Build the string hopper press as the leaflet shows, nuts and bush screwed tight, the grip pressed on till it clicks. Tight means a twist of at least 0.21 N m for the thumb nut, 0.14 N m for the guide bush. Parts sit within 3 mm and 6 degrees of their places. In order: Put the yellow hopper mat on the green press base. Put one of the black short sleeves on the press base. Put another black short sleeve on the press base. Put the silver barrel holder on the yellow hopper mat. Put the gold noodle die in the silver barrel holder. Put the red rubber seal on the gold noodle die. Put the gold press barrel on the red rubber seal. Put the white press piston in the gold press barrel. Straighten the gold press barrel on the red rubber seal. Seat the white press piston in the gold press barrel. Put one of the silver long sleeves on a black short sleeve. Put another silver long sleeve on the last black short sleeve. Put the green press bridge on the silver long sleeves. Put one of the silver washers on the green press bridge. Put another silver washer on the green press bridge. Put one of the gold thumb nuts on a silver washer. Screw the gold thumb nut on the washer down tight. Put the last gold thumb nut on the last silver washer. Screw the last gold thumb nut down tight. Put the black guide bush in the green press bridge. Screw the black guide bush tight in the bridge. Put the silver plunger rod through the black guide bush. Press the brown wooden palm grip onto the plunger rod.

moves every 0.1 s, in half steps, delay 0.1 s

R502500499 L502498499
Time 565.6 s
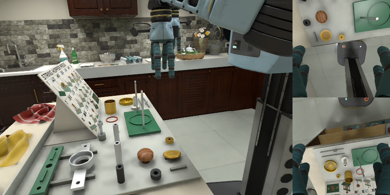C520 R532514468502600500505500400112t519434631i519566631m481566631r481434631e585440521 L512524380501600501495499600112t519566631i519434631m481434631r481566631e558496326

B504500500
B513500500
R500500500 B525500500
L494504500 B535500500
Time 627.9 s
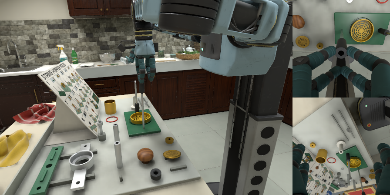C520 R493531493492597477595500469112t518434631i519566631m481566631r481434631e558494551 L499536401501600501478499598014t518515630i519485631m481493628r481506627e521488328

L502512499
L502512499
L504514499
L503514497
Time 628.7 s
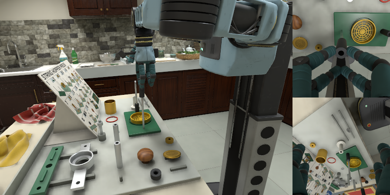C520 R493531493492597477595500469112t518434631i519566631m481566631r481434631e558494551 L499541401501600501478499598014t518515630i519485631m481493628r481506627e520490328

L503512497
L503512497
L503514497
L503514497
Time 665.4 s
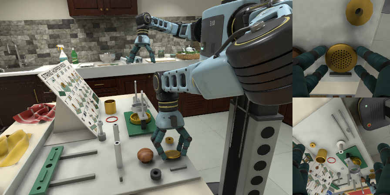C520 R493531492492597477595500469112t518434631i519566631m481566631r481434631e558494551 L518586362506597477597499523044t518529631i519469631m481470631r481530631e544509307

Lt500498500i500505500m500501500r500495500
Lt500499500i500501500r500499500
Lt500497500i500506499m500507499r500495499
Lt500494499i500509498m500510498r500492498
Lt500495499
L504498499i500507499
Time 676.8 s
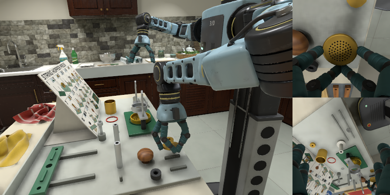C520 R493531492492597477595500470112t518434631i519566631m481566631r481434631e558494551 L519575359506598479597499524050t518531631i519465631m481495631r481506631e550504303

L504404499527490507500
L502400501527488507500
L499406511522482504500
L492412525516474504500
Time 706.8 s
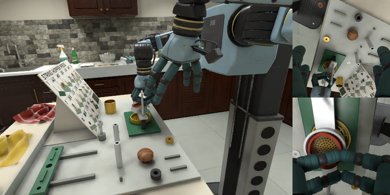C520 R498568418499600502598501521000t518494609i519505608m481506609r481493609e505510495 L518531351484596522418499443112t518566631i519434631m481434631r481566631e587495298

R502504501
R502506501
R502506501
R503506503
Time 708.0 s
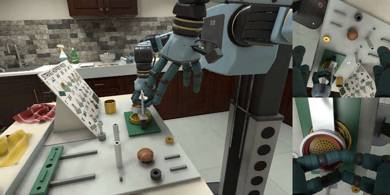C520 R498571418499600502598501521000t518494609i519505608m481506609r481493609e505512495 L518531351484596522418499443112t518566631i519434631m481434631r481566631e587495298

Ri500499500
Rm500499500r500501500
Rt500499500i500501500m500501500r500499500
Rt500490500i500511500m500510500r500491500
hold
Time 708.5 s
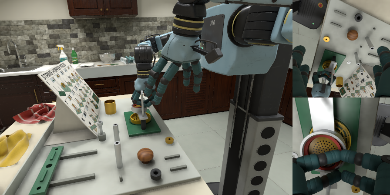C520 R498571418499600502598501521000t518494609i519505609m481507609r481493609e505512495 L518531351484596522418499443112t518566631i519434631m481434631r481566631e587495298

hold
Rr500496500
hold
hold
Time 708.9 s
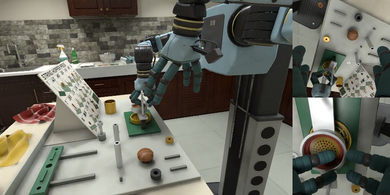C520 R498571418499600502598501521015t518484609i519516609m481516609r481485609e505512495 L518531351484596522418499443112t518566631i519434631m481434631r481566631e587495298

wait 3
R502498501
R502492501
R502484501
R502470501
R502458499
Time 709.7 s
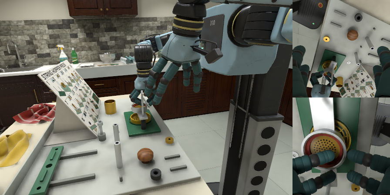C520 R498569418499600502598501521016t518484609i519516609m481516609r481484609e505511495 L518531351484596522418499443112t518566631i519434631m481434631r481566631e587495298

R502448501
R502444501
R503446503
R501452502
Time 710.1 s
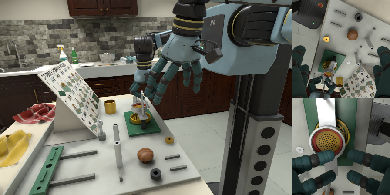C520 R498561418499600502598501521016t518484609i519516609m481516609r481484609e504508495 L518531351484596522418499443112t518566631i519434631m481434631r481566631e587495298

R501468502
hold
hold
hold
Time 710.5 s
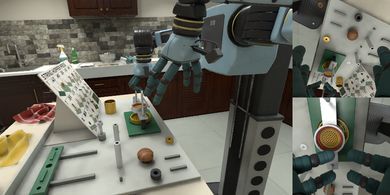C520 R498556418499600502598501521016t518484609i519516609m481516609r481484609e504505495 L518531351484596522418499443112t518566631i519434631m481434631r481566631e587495298

hold
R502480501500504500500t500499500i500502500m500501500r500499500
R502458501500510500500t500496500i500504500m500504500r500496500
R502430501500518500500
R502414506500526500500t500494500i500505500m500506500r500494500
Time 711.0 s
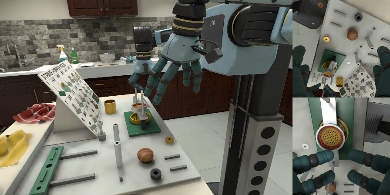C520 R498552418499600502598501518020t518482609i519518609m481518609r481482609e504504494 L518531351484596522418499443112t518566631i519434631m481434631r481566631e587495298

R493416510500532500500i500504500
R482430518500536500500t500495501i500505501m500505501r500495501e498456509
R468452526500540500500
R458472535500542500500t500497502i500504502m500504502r500496502
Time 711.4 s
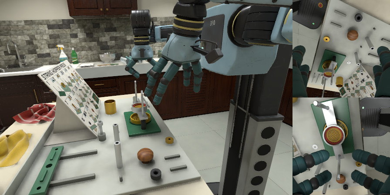C520 R496539419499600502600501499031t518476609i519523609m481523610r481477609e503498495 L518531351484596522418499443112t518566631i519434631m481434631r481566631e587495298

R451484541500544500500m500503501
R448492544500544500500t500497502i500504502m500504502r500496502
R448494544500544500500t500498502i500503502
R447494542500544500500t500495504i500506504m500505504r500495504
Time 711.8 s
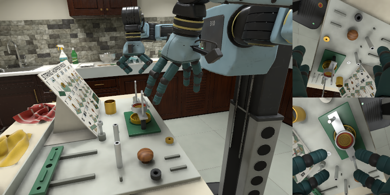C520 R487536425500600502597500474038t518473611i519527611m481527611r481473611e504495499 L518531351484596522418499443112t518566631i519434631m481434631r481566631e587495298

R447494542500544500500
R447494542500546500500t500493505i500508506m500508506r500492506
R450496543501546502500t500494504
R450498543501544502500t500494506i500507507m500507507r500493507
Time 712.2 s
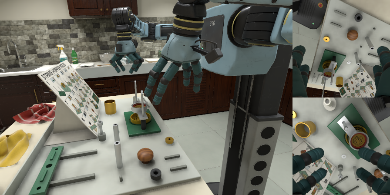C520 R478535432501600502586500450050t518467616i519533616m481533616r481467616e505495503 L518531351484596522418499443112t518566631i519434631m481434631r481566631e587495298

R452508543501544502500t500495505i500505505m500505505r500495505
R451518541501544502500t500496506i500505507m500505507r500495507
R453532538500544500500t500496507i500504507m500504507r500496507
R452542536500544500500t500496507i500504508m500504508r500496508
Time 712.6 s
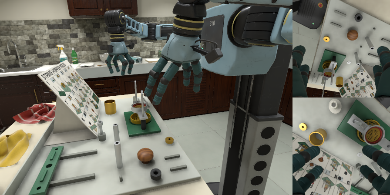C520 R469537439501600502570500429064t518460623i519540624m481540624r481460624e506495505 L518531351484596522418499443112t518566631i519434631m481434631r481566631e587495298

R452550534501546502500t500496506i500504506m500504506r500496506
R452554534501546502500t500495504i500505504m500505504r500495504
R452556534501544502500t500496502i500504502m500504502r500496502
R453554534501544502500t500496501i500504501m500504501r500496501
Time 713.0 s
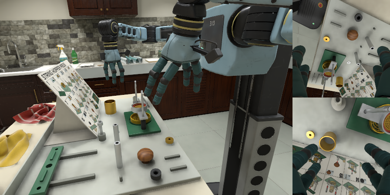C520 R459547445502600502546500411077t518453631i519547631m481546631r481454631e506499506 L518531351484596522418499443112t518566631i519434631m481434631r481566631e587495298

R459548530501540502500t500497500i500503500m500503500r500497500
R464540527501536502500t500497500i500503500m500503500r500497500
R473530522499526502500
R480522516499518502500
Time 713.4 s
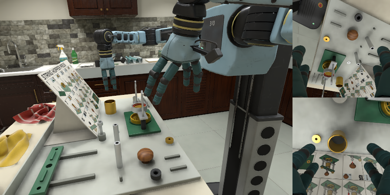C520 R452554449503600501528501404083t518450631i519549631m481549631r481451631e506501505 L518531351484596522418499443112t518566631i519434631m481434631r481566631e587495298

R491512511501510502500
hold
R501500502500502500500
hold
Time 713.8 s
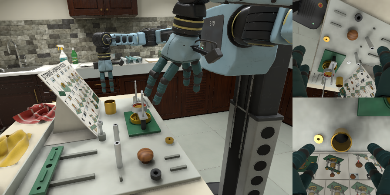C520 R450556451502600501522501402084t518450631i519550631m481550631r481450631e506502505 L518531351484596522418499443112t518566631i519434631m481434631r481566631e587495298

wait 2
Rt500499500i500501500m500501500r500499500
Rt500495501i500505501m500505501r500495501
Rt500490501i500511501m500511501r500489501
Rt500487500i500513500m500513500r500486500
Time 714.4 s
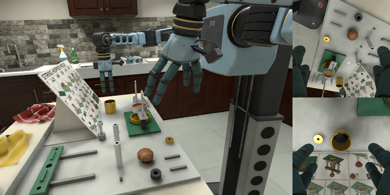C520 R450556451502600501521501402091t518446632i519553632m481553632r481447631e506502505 L518531351484596522418499443112t518566631i519434631m481434631r481566631e587495298

Rt500490499i500511499m500511499r500489499
hold
hold
hold
hold
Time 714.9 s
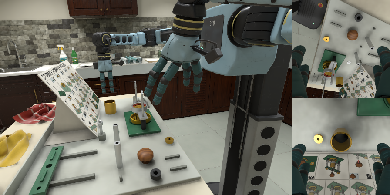C520 R450556451502600501521501402112t518435631i519566631m481566631r481435631e506502505 L518531351484596522418499443112t518566631i519434631m481434631r481566631e587495298

R502510501t500505500i500495500m500495500r500505500
R502524501t500511500i500489500m500489500r500511500
R503542503t500512500i500488500m500488500r500512500
R503554503t500511500i500488500m500488500r500512500
R503562503t500511500i500489500m500488500r500511500
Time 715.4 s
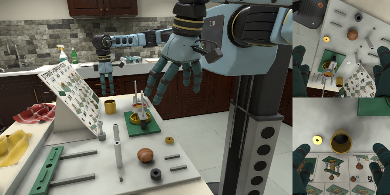C520 R450560451503600501521501402093t518446631i519555631m481555631r481445631e506505505 L518531351484596522418499443112t518566631i519434631m481434631r481566631e587495298

R504564501t500512500i500489500m500488500r500512500
R502560501t500510500i500489500m500489500r500511500
R502552501t500503500i500495500m500495500r500505500
R502540501t500503500i500497500m500497500r500503500
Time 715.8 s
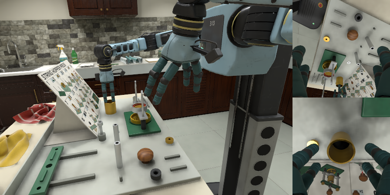C520 R450571451503600501521501402068t518459631i519543631m481542631r481458631e507509504 L518531351484596522418499443112t518566631i519434631m481434631r481566631e587495298

R502528501i500497500m500497500r500503500
R502514501t500506500i500492500m500492500r500508500
Rt500501500i500498500m500497500r500503500
Rm500500499r500500499
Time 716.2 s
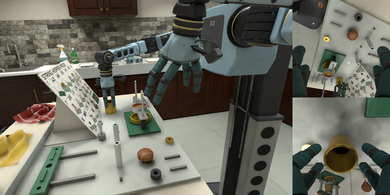C520 R450576451502600501521501402062t518461631i519540631m481539631r481461631e507511503 L518531351484596522418499443112t518566631i519434631m481434631r481566631e587495298

Rm500502500r500498500
Ri500501500
hold
Rt500505500i500495500m500495500r500505500
Rm500495500r500505500
Rt500505500m500495500r500505500
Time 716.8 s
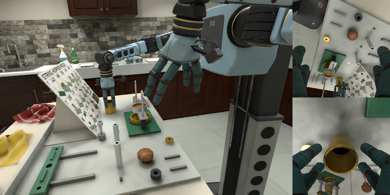C520 R450576451502600501521501402058t518463631i519537631m481537631r481463631e507511503 L518531351484596522418499443112t518566631i519434631m481434631r481566631e587495298

Rt500505500i500495500m500495500r500505500
Rt500505500i500495500m500495500r500505500
Rt500505500i500495500m500495500r500505500
Rt500505500i500495500m500495500r500505500
